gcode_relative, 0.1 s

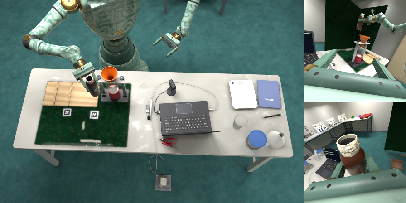R 590 -294 432, 93 16 -33, 16 -99 -1, 53. L 408 195 256, 37 -93 2, -93 -37 0, 110. Base. Camera 1383 -294 1801, -39 17 -91, 40 92 0

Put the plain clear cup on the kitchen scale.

T1 G91 G1 X0.0 Y0.0 Z0.0 A0.0 B0.0 C0.0 S43.0
M100 (base) 10.0 23.6 -0.5
